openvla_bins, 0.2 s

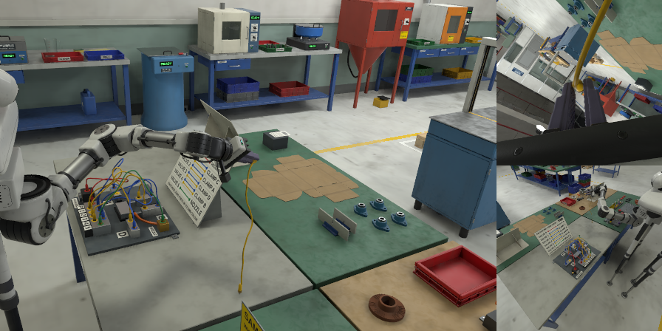R 15 -22 1346, 68 17 71, -68 49 54, 12. Base. Camera 1003, 5 -90 -43

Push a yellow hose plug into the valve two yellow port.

132 123 124 123 134 125 1 128 128 128
